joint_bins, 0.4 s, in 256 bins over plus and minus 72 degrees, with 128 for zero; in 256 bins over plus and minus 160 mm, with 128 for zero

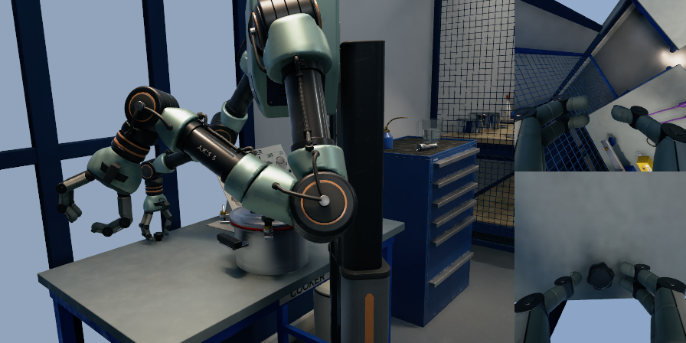R joints 23 29 41 28 -69 -67, 467 -517 25, 0 0 -100, 72 69 0, 50, tips 0 -34 146, 12 33 146, -12 33 147. L joints -12 28 141 19 -90 21, 437 281 320, 58 0 -81, -81 0 -58, 25, tips 0 22 130, 12 -20 131, -12 -20 130. Torso joints 943. Base. Camera 162 1041 556, -4 -98 -20, -100 4 -4

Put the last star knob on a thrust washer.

128 128 128 128 128 128 46 128 140 128 128 117 128 128 117 128 128 128 128 128 128 128 50 128 128 128 128 128 128 128 128 128 128 128 128 128
